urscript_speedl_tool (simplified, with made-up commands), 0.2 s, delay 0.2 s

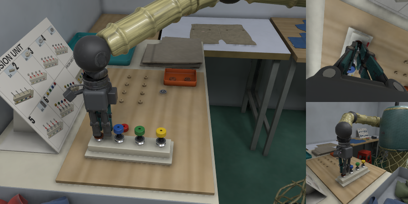R -144 535 623, 0 100 0, 4 0 100, 11. Base. Camera 1426, 0 58 81, 100 0 0

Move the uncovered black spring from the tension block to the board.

speedl(in_tool([-0.011, -0.024, -0.119, 0.00, 0.00, 0.00]), a=5)
rq_move(237)
set_base([0.000, 0.000, 0.00])
